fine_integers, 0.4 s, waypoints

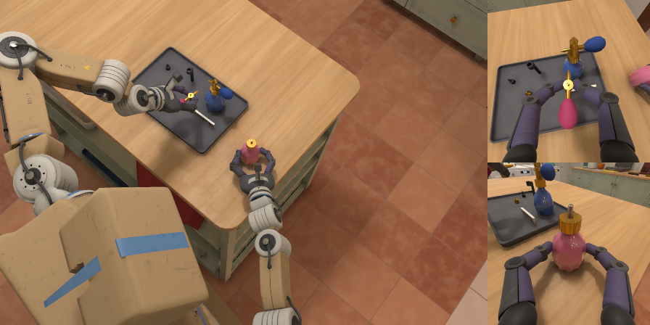R 494 182 39, 52 79 -34, 83 -55 -1, 47, tips 0 -32 146, 0 32 146. L 452 389 119, 72 2 -70, 2 -100 -1, 8, tips 0 12 146, 0 -13 146. Base. Camera 44 -206 1298, 30 27 -91, 75 -66 5
49441,18231,3857,-19359,-10360,-13597,4685,0,-3176,14569,0,3169,14595,45232,38904,11859,-28761,-171,-12172,826,0,1233,14569,0,-1252,14607,0,0,0

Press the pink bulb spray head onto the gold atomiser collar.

49464,18223,3842,-19363,-10361,-13593,3214,0,-1385,14071,0,797,13936,46249,28473,13549,-29745,2667,-11576,0,0,-881,13440,0,1628,12977,-4,4,2
